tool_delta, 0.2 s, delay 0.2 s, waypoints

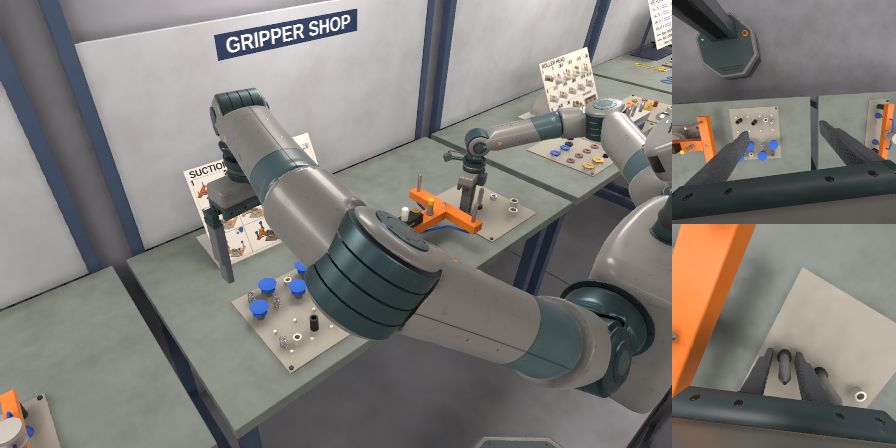R 421 872 1242, 0 100 0, 53 0 85, 40. L -139 511 605, 0 100 0, -73 0 -69, 128. Base. Camera 887, -1 59 81, 100 2 0

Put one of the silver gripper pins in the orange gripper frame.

R500500500501501502460 L500500500500500500500 B500500500
